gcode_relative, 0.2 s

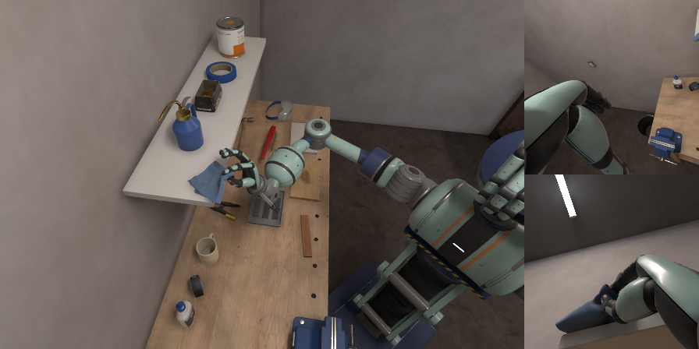R 579 -473 561, 92 1 39, -39 -16 91, 16, tips 27 55 117, 21 66 127, 4 106 125, -13 107 121. L 313 -32 790, 0 0 -100, -100 0 0, 96, tips 15 12 123, 21 -106 124, 4 -106 125, -13 -107 122. Camera 784 -28 1144, -38 -52 -76, -81 59 0

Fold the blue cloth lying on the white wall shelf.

T1 G91 G1 X-4.5 Y0.5 Z-10.0 A-3.7 B-2.7 C2.4 S1.6
